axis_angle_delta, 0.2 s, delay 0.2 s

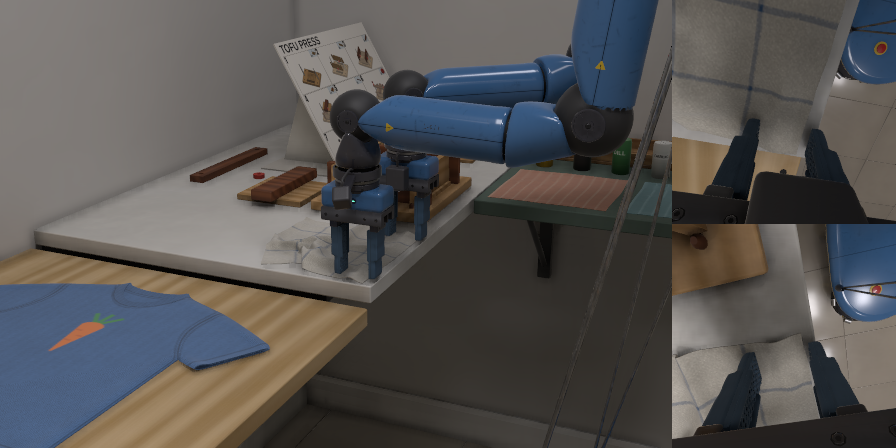R 430 60 18, 0 0 -100, -100 2 0, 44. L 428 245 18, 0 0 -100, -100 -2 0, 44. Base. Camera -119 1388 506, 43 -85 -32, -89 -45 -1

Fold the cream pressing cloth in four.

right position: 0.5 0.0 3.6; rotation: 0.03 -1.00 0.00 5.7
left position: 0.4 0.0 3.5; rotation: 0.05 -1.00 0.00 6.1
base: 0.0 0.0 0.0
